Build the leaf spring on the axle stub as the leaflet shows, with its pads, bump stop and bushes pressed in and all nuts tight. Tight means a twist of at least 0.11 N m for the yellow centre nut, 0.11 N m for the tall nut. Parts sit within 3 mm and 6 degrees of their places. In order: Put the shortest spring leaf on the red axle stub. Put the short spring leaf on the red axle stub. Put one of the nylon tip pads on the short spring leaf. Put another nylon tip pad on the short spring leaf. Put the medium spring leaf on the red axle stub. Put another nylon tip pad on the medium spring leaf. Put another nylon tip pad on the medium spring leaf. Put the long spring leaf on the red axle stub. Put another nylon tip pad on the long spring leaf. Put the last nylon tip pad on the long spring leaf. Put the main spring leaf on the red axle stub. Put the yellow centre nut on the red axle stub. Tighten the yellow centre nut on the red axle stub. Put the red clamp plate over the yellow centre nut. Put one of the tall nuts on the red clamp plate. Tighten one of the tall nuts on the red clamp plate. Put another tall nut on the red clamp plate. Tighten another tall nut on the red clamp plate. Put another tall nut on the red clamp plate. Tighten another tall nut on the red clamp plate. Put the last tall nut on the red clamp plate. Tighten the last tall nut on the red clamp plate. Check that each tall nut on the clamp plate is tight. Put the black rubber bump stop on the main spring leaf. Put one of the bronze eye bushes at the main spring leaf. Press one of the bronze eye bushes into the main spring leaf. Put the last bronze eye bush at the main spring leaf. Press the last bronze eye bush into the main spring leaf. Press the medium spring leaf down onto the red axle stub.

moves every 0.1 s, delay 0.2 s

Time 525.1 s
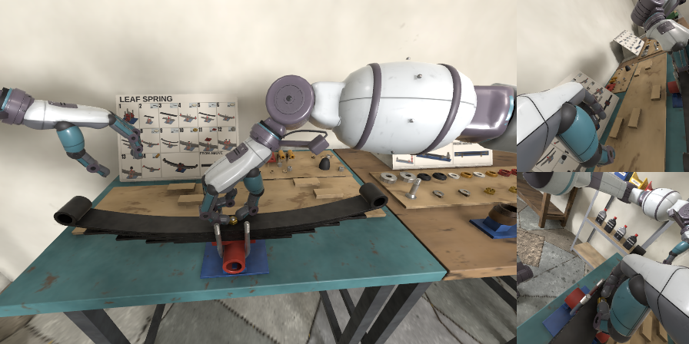C531 R482572325494600498407493463002t526541633i530573636m509555586e616521309 L412554356519597518431526432057t521481653i530403655m506404655e329522232 E496531

R502501497500516500500
R502501497500518501500m500500496e513484487
R502501498501518501500
R501501499501519500500t503517491m500501497
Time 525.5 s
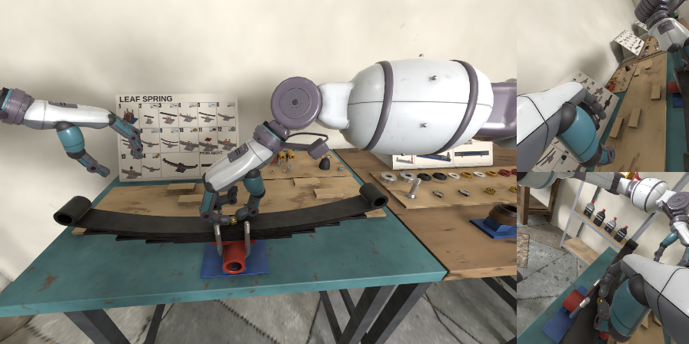C531 R482572325494600498402493480001t524542633i533571636m509555582e618518306 L412554356519596518431526432057t521481653i530403655m506404655e329522232 E496531

R501501499500519500500
R501501499500519500500
R501501498500519500500
R500501498501519500500t504517491
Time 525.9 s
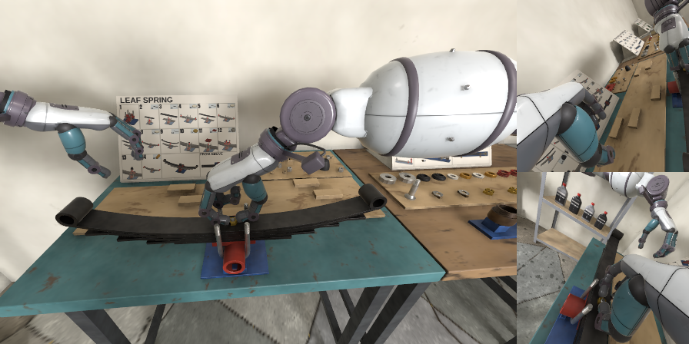C531 R482573325493600500400493507001t524542633i533571636m509556578e622511302 L412555356519596518431526432057t521481653i530403655m506404655e329522232 E496531

R500501498501515501500
Rt505518490
R500501498500502500500
hold
